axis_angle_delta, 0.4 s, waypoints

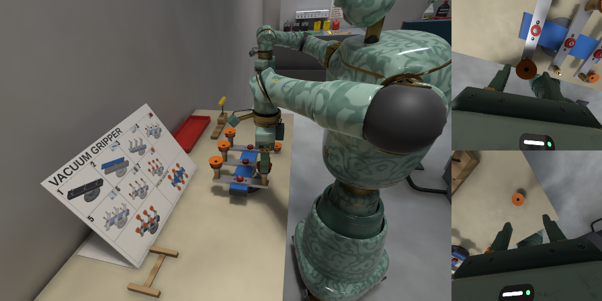R 361 -362 182, 0 0 -100, -57 -82 0, 64. L 410 233 165, 1 -1 -100, -14 -99 1, 64. Base. Camera 466 777 566, 8 -83 -55, -100 -5 -7

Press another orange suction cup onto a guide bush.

right position: 0.0 0.0 0.0
left position: -3.8 -5.2 2.9; rotation: 0.19 0.60 -0.77 3.0
base: 0.0 0.0 0.0
